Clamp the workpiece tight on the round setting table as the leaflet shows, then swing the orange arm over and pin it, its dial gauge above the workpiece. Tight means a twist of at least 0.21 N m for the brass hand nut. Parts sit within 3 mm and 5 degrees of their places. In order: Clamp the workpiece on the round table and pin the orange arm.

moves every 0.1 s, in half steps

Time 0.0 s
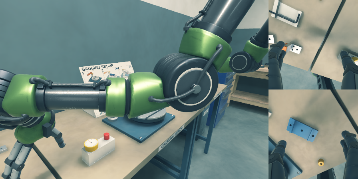C518 R574582512487599508596511528126t500425646i512574647m488574647e637524436 L443583336487599508538497592126t500575645i512426647m488426647e529521327

R502498500t500501500i500499500m500499500 L502498500
R498502498504492497500t500509500i500491500m500491500 L502488508500500502500
R491506498507478492500t500512500i500488500m500488500 L500474520501502504500
R485508497514460487500t500511499i500489499m500489499 L498450539500506510500
R481508496521442483500t500510499i500490499m500490499 L497428556500512518500
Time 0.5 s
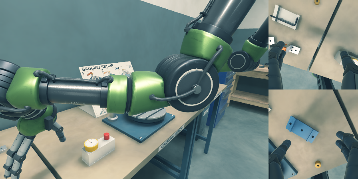C518 R573583512489599510593506537108t500437646i512562647m488562647e635523437 L443579339485598509539498592126t500575645i512426647m488426647e530522328

R480508494529430482500t500511500i500489500m500489500 L496410566498518527500
R480504494533420483500t500512500i500488500m500488500 L497398574499522533500
R484502493534416485500t500512500i500488500m500488500 L496396577499522533500
R487500495532414485500t500503500i500498500m500498500 L496402578500522531500
R487500495532412485500t500511500i500491500m500491500 L492432569499518527500
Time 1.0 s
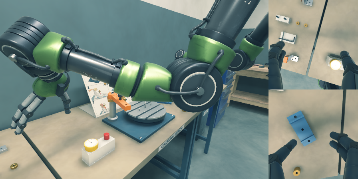C518 R568585512490595529553481582078t500452645i512547647m488547647e631522438 L441558356464593511552510585126t500575645i512426647m488426647e536524333

R487500497532412487500t500502500i500498500m500498500 L491472553
R487500497530412488500t500511500i500491500m500491500 L492500532500506510500
R489500496528410488500t500499500i500499500m500499500
R489500496527410490500t500499500
R491500496525410491500 L502500502
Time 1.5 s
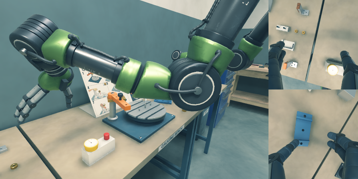C518 R565585512476589538493459591067t500457646i512542647m488542647e629522437 L439557361459590513555513583126t500575645i512426647m488426647e536525334

R491502496525410491500
R491504498522408489500
R491506498520408488500
R492508500520408488500
R492508500519408486500
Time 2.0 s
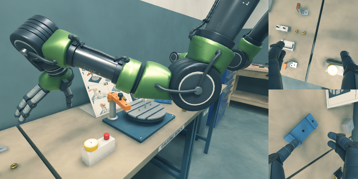C518 R562586511459586530438450560068t500457646i512542647m488542647e628522437 L439557362459590513555513583126t500575645i512426647m488426647e536525335

R494510499518408486500
R494510499517408484500
R496512499517408482500
R496510501519408482500
R496510501518410480500
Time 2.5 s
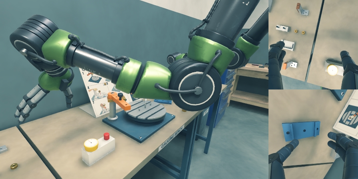C518 R561588511455588514412454508068t500457646i512542647m488542647e625520438 L439557361459590513555513583126t500575645i512426647m488426647e536525335

R496510501518410478500
R498512498517410476500
R498512500519410474500
R498512498519412472500
R498512500518412470500
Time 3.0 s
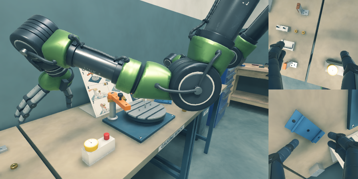C518 R560591511469595499423474442068t500457646i512542647m488542647e622519439 L439557362459590513555513583126t500575645i512426647m488426647e536525335

R498514498520414469500
R498516498518416468500
R498518498518420468500
R498520498514430468500
R498522498509444474500
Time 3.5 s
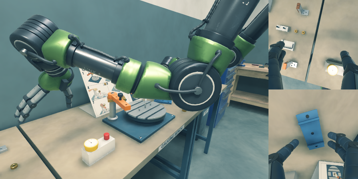C518 R559595511493600499464496407068t500457646i512542647m488542647e619518437 L439557361459590513555513583126t500575645i512426647m488426647e536525335

R500518500504464481500
R502510500502480489500
hold
hold
R504500499
hold
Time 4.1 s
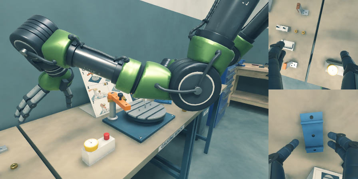C518 R559597511500600499476499403068t500457646i512542647m488542647e617517438 L439557361459590513555513583126t500575645i512426647m488426647e536525335

hold
hold
R504498499 L504496499
L506496499
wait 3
R504500499
R504510499
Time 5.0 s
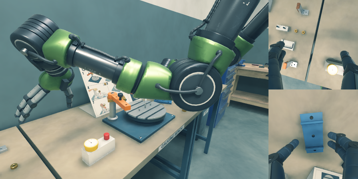C518 R559597511500600499476499403068t500457646i512542647m488542647e617518438 L439557361459590513555513583126t500575645i512426647m488426647e537525334

R505524497
R505532497
R505534497
R504530497
R504526499
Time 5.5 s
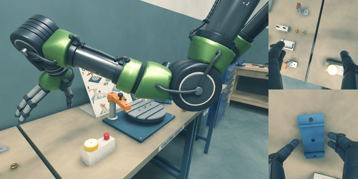C518 R560603510500600499476499403068t500457646i512542647m488542647e616517439 L439557361459590513555513583126t500575645i512426647m488426647e537525334

R502516500
hold
hold
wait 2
Rt500505500i500495500m500495500
hold
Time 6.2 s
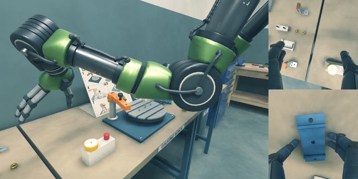C518 R560605511500600500476499403068t500457646i512541647m488541647e615516440 L439557361459590513555513583126t500575645i512426647m488426647e537525335

Ri500495500m500495500
Rt500505500i500495500m500495500
Rt500505500i500495500m500495500
Rt500505500i500495500m500495500
Rt500505500i500495500m500495500
R504502499498500500500t500501500i500499500m500499500
Rt500510498i500493499m500493499
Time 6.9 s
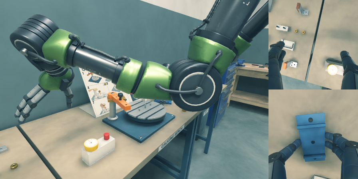C518 R560605511500600500476500403053t500464646i512534647m488534647e615516440 L439557361459590513555513583126t500575645i512426647m488426647e537525334

Rt500519495i500486497m500486497
Rt500525493i500481496m500481496
Ri500481496m500481496
R504490497t500524493i500480495m500480495
R501470496500496500500
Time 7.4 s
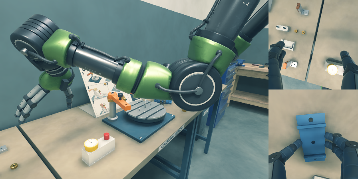C518 R560605511500600499476499403050t500466645i512533646m488533646e615516440 L439557361459590513555513583126t500575645i512426647m488426647e537525334

R496442489500488500500
R485412477502476502500
R479394457500466500500
R469394441500458500500
R460402427500454500500
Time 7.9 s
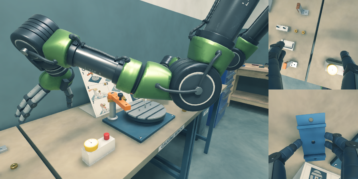C518 R556590505500600499493499400050t500466645i512533646m488533646e621521432 L439557361459590513555513583126t500575645i512426647m488426647e537525334

R454416418500454500500
R449426413500452500500
R446434409500452500500
R443442406498452502500
R444448401498454502500
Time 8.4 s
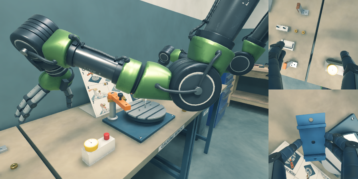C518 R547577489501600500523500403050t500466645i512533646m488533646e623524424 L439557361459590513555513583126t500575645i512426647m488426647e537525334

R444452399498454502500
R444456397500452500500
R441462396500452500500
R441466396500452500500
R442474398498454500500
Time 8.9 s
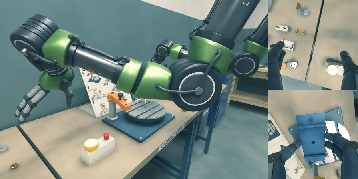C518 R534569468501600500554499416050t500466645i512533646m488533646e622525418 L439557361459590513555513583126t500575645i512426647m488426647e537525334

R442482400498456502500
R451496412498464502500
R463512432498476502500
R478516456498486500500
R491512477
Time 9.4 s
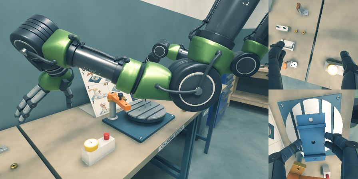C518 R523569450501600500574499433050t500466645i512533646m488533646e619524415 L439557361459590513555513583126t500575645i512426647m488426647e537525335

hold
R502498498
hold
hold
R505504497500500502500
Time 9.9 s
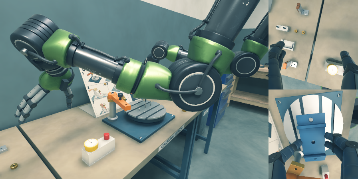C518 R522570449501600499575499434050t500466645i512533646m488533646e618524415 L439557361459590513555513583126t500575645i512426647m488426647e537525335

R507514496
R507520496
R504518499
R504516499
R504516499
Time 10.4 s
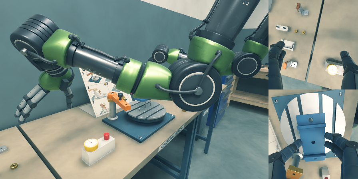C518 R523575448500600499575499434050t500466645i512533646m488533646e620524414 L439557361459590513555513583126t500575645i512426647m488426647e537525335

hold
R502502500
hold
hold
hold
R504514499498498500500
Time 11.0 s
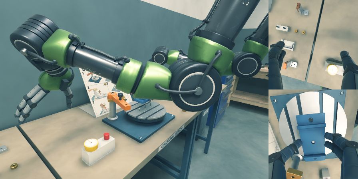C518 R523576448500600499575499434050t500466645i512533646m488533646e620524414 L439557361459590513555513583126t500575645i512426647m488426647e537525335

R504532499
R504542499
R504540501
R502532502
R504526499
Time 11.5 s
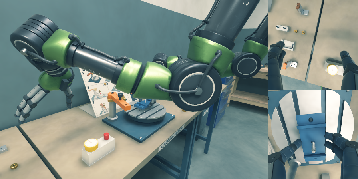C518 R523585448500600498576499435050t500466645i512533646m488533646e620524414 L439557361459590513555513583126t500575645i512426647m488426647e537525335

R504524499
R504522499
R504516499t500523494i500480495m500480495
R502506500
hold
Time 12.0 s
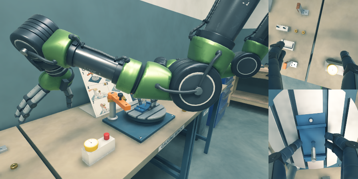C518 R523589448500600498576499435050t500466645i512533646m488533646e619524415 L439557361459590513555513583126t500575645i512426647m488426647e537525335

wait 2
R502498500t500512498i500490498m500490498
Rt500499500i500499500m500499500
R502496500t500498500i500501500m500501500
R504492499t500497500i500502500m500502500
R504476499t500497500i500503500m500503500
R504456499t500493500i500508500m500508500
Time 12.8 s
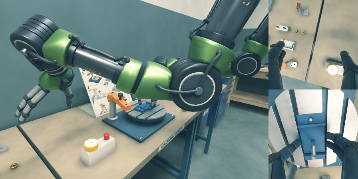C518 R523587448500600498576499435058t500462645i512537647m488537647e619524415 L439557361459590513555513583126t500575645i512426647m488426647e537525335

R504430499t500487501i500514500m500514500
R504410499
R504388499i500507500
R504372499
R502360502m500501500
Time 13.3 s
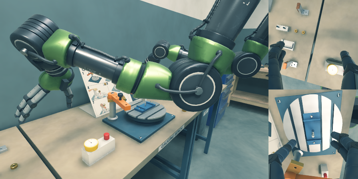C518 R523566448500600499576499435082t500450646i512549647m488549647e619524415 L439557361459590513555513583126t500575645i512426647m488426647e537525335

R502356502
R504358499
R504366499
R504386499
R504412499
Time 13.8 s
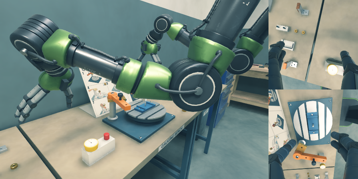C518 R523541448500600499576499435082t500450646i512549647m488550647e612521416 L439557361459590513555513583126t500575645i512426647m488426647e537525335

R504446499
R504472499
hold
hold
hold
hold
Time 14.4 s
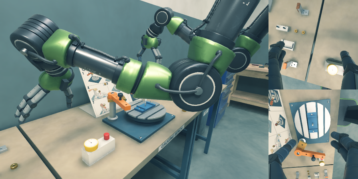C518 R523535448500600498576499435082t500450646i512549647m488550647e610520417 L439557361459590513555513583126t500575645i512426647m488426647e537525335

B505499500
B514498500
B523496500
B532495500
B539493501
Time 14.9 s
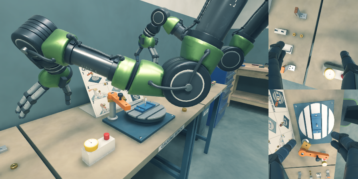C518 R518534455500600499576499435082t500450646i512549647m488550647e605520425 L435557368459590513555513583126t500575645i512426647m488426647e532525342

B545492501
B549492501
B552492500
B552491500
B550491501
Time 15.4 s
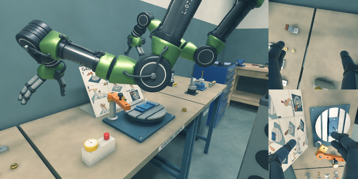C518 R505535477500600498576499435082t500450646i512549647m488550647e590520448 L421557390459590513554513583126t500575645i512426647m488426647e517525365

B547492501
B542493500
B535494500
R505496497 B527496501
B519497500
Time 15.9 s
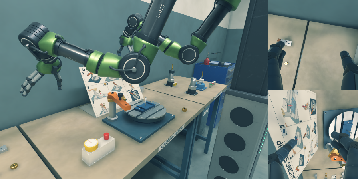C518 R491535497500600498576499435082t500450646i512549647m488550647e579520466 L408557410459590512554513583126t500575645i512426647m488426647e506525383

B509499500
hold
hold
hold
hold
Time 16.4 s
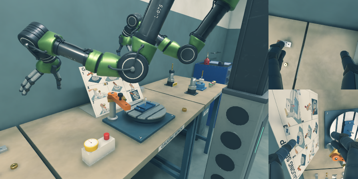C518 R491534498500600499576499435082t500450646i512549647m488550647e577520468 L408557411459590513554513583126t500575645i512426647m488426647e505525385

hold
hold
hold
hold
hold
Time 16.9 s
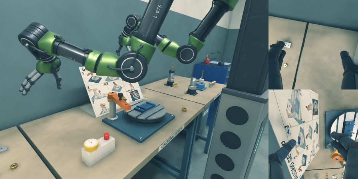C518 R490535499500600498576499435082t500450646i512549647m488550647e577520468 L407557412459590512554513583126t500575645i512426647m488426647e505525385

R504500499 L504500499
R502512502e496512501 L502510502e496512501
R502528502e496528501 L502526502e496528501
R502540502e498540500 L502538502e496542501
R504538499e498540500 L502538500e498542500
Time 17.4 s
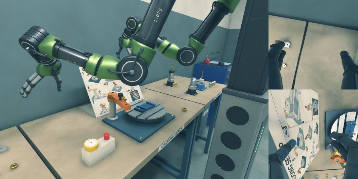C518 R490538499500600498576499435082t500450646i512549647m488550647e577523468 L407561412459590512554513583126t500575645i512426647m488426647e505528385

R504526499e498528500 L502526500e498528500
hold
hold
L504498499
hold
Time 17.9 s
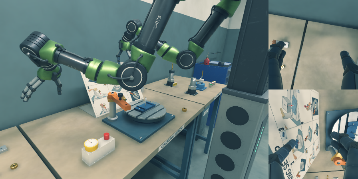C518 R490542499500600498576499435082t500450646i512549647m488550647e577527468 L407564412459590512554513583126t500575645i512426647m488426647e505532385

hold
R509506512493514504500
R514514526483528508500
R522520536472544514500
R524522538465556520500
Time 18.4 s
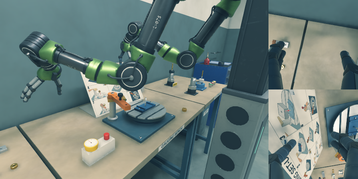C518 R491544502496600491567496426082t500450646i512549647m488550647e579527470 L407564412459590512554513583126t500575645i512426647m488426647e505532385

R524520538460566523500
R524520538456572526500
R524520536455574528500 L504498499
R524518536455576528500
R526516535454576526500
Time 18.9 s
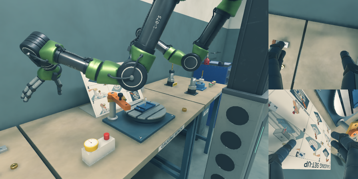C518 R496548510465588469522476405082t500450646i512549647m488550647e588531473 L407564412459590512554513583126t500575645i512426647m488426647e505532385

R526516535452576526500
R528518537452576524500
R528518537452578522500
R529516539452578522500
R528518537451578520500
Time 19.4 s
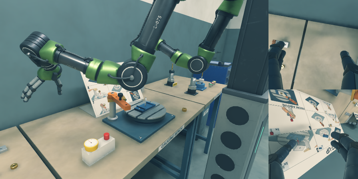C518 R500552517433568470479444420082t500450646i512549647m488550647e598534472 L407564412459590512554513583126t500575645i512426647m488426647e505532385

R529518539451576520500
R529518539451576520500
R529518541451576519500
R529518543449576519500
R529518543448576517500
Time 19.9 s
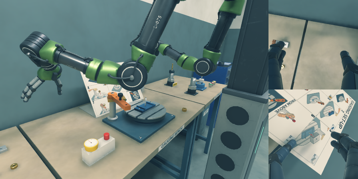C518 R505555526414550492456418464082t500450646i512549647m488550647e606536469 L407564412459590512554513583126t500575645i512426647m488426647e505532385

R532520544446576515500
R532520546446576515500
R533520548446574513500
R533520550446574513500
R532522553443574512500
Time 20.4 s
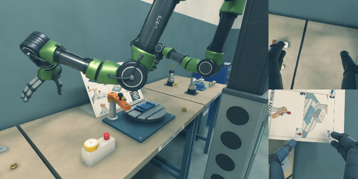C518 R511559537412544521461411522082t500450646i512549647m488550647e610537467 L407564412459590512554513583126t500575645i512426647m488426647e505532385

R532524557443572512500
R533528559441572510500
R534530562439570511500
R534536564437568509500
R532542565434564508500
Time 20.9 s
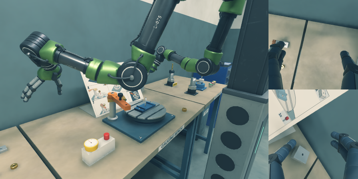C518 R517566550426552542491430571082t500450646i512549647m488550647e610536470 L407564412459590512554513583126t500575645i512426647m488426647e505532385

R530550565432562506500
R526562564427558503500
R521572561425552502500
R513582552422544500500
R505588544424536498500
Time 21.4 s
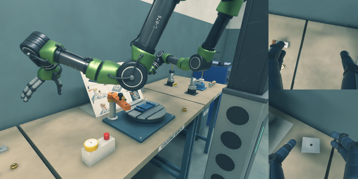C518 R521581562440572535524475594082t500450646i512549647m488550647e604533483 L407564412459590512554513583126t500575645i512426647m488426647e505532385

R500580531435526493500
R496566519451514492500
R497542507472506494500
R500520500487502497500
hold
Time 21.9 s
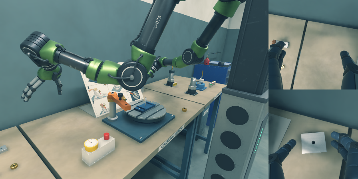C518 R520592565446582519532500595082t500450646i512549647m488550647e598526497 L407564412459590512554513583126t500575645i512426647m488426647e505532385

hold
hold
hold
R500514500
R502528500
